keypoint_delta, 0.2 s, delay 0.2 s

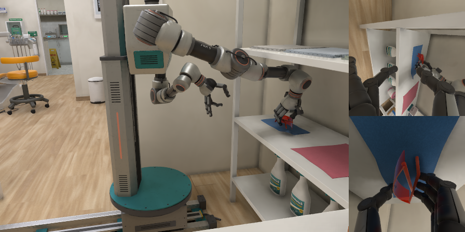R 541 441 1347, -8 91 40, -98 0 -21, 43, tips 0 -33 145, 23 30 146, 0 27 146, -23 21 147. L 242 344 1404, 75 64 14, 63 -76 11, 40, tips 0 30 145, 23 -102 129, 0 -28 146, -23 -102 129. Base. Camera 477, -1 29 96, 100 3 0

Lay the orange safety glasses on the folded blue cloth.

R500500500507499501493499498t500496500i500503500m500503500r500503500 L500500500503496500497503499t500500500i500500500m500499500r500500500 B500500500
